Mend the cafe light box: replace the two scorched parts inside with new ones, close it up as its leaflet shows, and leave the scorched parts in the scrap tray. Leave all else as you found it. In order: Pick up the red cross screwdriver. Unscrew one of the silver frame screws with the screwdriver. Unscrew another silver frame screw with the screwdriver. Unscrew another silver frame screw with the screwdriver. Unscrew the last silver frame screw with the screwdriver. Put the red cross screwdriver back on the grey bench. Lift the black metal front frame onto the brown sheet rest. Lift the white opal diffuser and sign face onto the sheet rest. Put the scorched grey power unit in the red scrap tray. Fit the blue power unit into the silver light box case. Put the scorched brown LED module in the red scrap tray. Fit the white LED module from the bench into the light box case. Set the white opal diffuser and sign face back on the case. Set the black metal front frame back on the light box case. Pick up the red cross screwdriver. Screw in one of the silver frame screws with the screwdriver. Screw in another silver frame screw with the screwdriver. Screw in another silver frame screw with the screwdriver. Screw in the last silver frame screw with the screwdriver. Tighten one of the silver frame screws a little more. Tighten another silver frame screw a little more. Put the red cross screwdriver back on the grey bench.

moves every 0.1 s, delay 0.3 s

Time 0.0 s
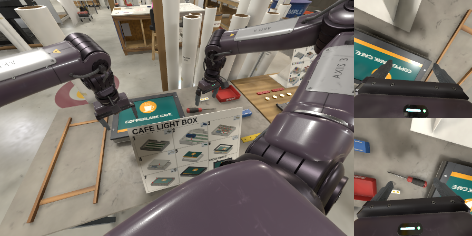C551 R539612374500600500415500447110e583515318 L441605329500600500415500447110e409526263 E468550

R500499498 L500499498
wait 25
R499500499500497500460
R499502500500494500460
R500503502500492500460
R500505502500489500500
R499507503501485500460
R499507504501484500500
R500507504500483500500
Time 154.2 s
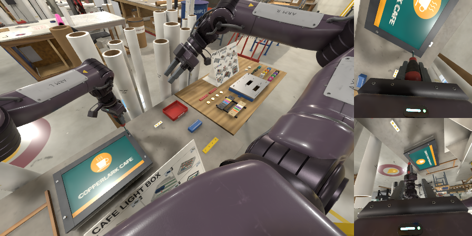C551 R489570360433570477532500405046e591523315 L425626346500600500401500512029e420540272 E468550

L499499496500458500500e504504502
L499500497500465500500
L500499497500472500500
L500499497500481500500
L500499497500488500500
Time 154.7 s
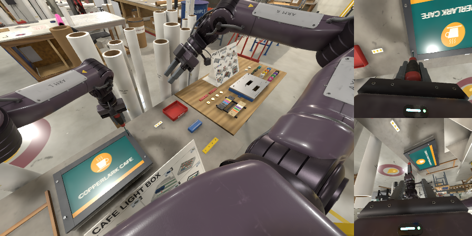C551 R489569360433570477532500405046e591522315 L425625346500600500419500442029e420540272 E468550

L500499497500494500500
L500499497500498500500
hold
hold
L500497497
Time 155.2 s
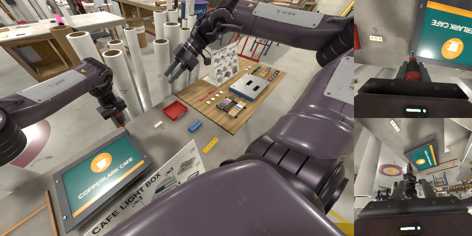C551 R489569360433570477532500405046e591522315 L426625346500600500433500426029e420541272 E468550

L500494497
L499493497
L499493497
L500495497500504500500
L500498497500509500500e504496502
L500499497500517500500
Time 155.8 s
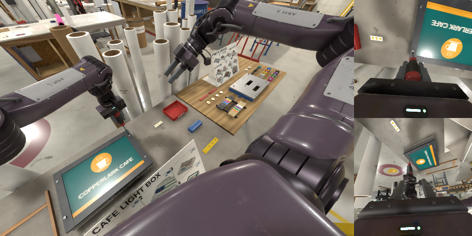C551 R489569360433570477532500405046e591522315 L425623346500600500433500426029e420540272 E468550

L499499497500524500500
L500500497501531500500
L500499497501538500500
L500498497500545500500
L500498498500549501500e511490501
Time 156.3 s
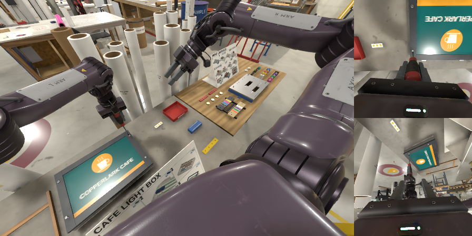C551 R489571360433570477532500405046e591523315 L425625346500600500410500456029e420539272 E468550

L500499498500551501500
L500499497500551500500e508497502
L500499498500551500500e504501502
L500500498500551500500e504503502
L500499498500551500500e504504502
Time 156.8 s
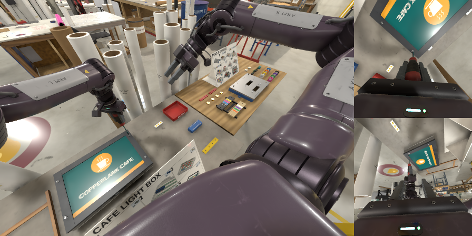C551 R490570360433570477532500405046e591522315 L425623346500600500407500536029e422533272 E468550

L500499498500551500500e504504502
L500499498501551500500e504503502
L501499497501552500500e504502502
L500499497500552501500e504503503
L500499497500551501500e504504504
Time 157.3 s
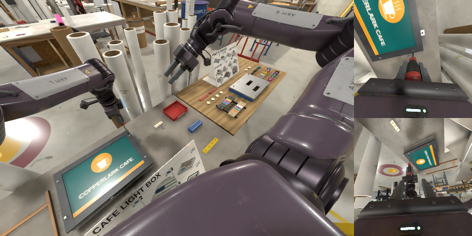C551 R489570360433570477532500405046e591523315 L426623346500600500478500597029e422532271 E468550

L500500497500551500500e504504503
L500499497500551500500e504503502
L500498497500552500500e503503502
L500498497500552500500
L500499497500551500500e503503502
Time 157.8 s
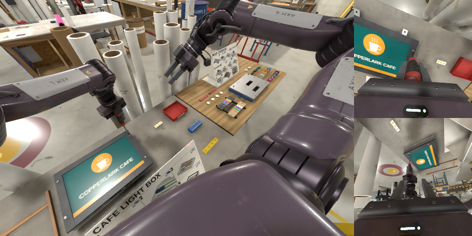C551 R489570360433570477532500405046e591523315 L426623346500600500569500573029e422532272 E468550

L500499497501550500500
L499500497500547500500e503504502
L499499497500542500500e504507503
L500500497500535500500
L500499497500528500500e504502503
